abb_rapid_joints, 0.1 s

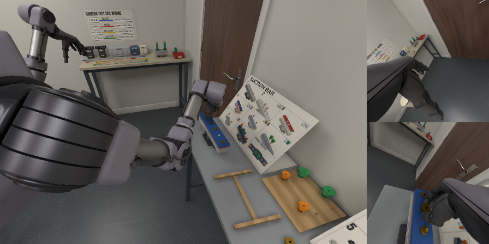R joints 36 4 76 12 -76 -12, 665 -284 104, -1 0 -100, 98 20 -1, 16, tips 13 31 124, 22 64 125, 5 61 123, -11 40 62, -27 37 56. L joints 48 28 98 29 -108 4, 592 425 346, 0 0 -100, -100 0 0, 96, tips 15 12 123, 26 -105 124, 5 -106 125, -16 -106 122, -40 -102 103. Torso joints 516. Base. Camera -51 -409 623, 74 27 -62, 35 -94 1
T_ROB_R: MoveAbsJ [36.5,4.5,75.5,12.0,-76.4,-12.2], vmax, fine, tool0;
T_ROB_R: g_MoveTo 16.5;
T_ROB_R: Set_thumb [13.1,30.9,123.7];
T_ROB_R: Set_index [22.0,63.8,124.9];
T_ROB_R: Set_middle [5.0,60.9,123.2];
T_ROB_R: Set_ring [-11.4,39.8,61.6];
T_ROB_R: Set_little [-27.0,37.2,56.0];
T_ROB_L: MoveAbsJ [48.4,27.9,98.0,28.9,-108.5,4.0], vmax, fine, tool0;
T_ROB_L: g_MoveTo 96.0;
T_ROB_L: Set_thumb [15.0,12.0,123.1];
T_ROB_L: Set_index [25.9,-105.4,124.4];
T_ROB_L: Set_middle [5.0,-106.2,125.3];
T_ROB_L: Set_ring [-16.1,-106.3,121.7];
T_ROB_L: Set_little [-39.7,-102.0,103.2];
Set_torso [515.7];
Set_base [0.0,0.0,0.0];

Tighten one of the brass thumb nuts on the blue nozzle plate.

T_ROB_R: MoveAbsJ [35.8,-1.9,73.3,-11.9,-73.8,16.2], vmax, fine, tool0;
T_ROB_R: g_MoveTo 1.6;
T_ROB_R: Set_thumb [18.6,54.4,114.7];
T_ROB_R: Set_index [21.0,51.2,120.9];
T_ROB_R: Set_middle [5.0,54.5,120.7];
T_ROB_R: Set_ring [-11.4,40.3,58.6];
T_ROB_R: Set_little [-27.0,37.3,54.6];
T_ROB_L: MoveAbsJ [48.6,27.8,97.9,28.8,-108.4,3.9], vmax, fine, tool0;
Set_base [0.2,0.1,0.0];
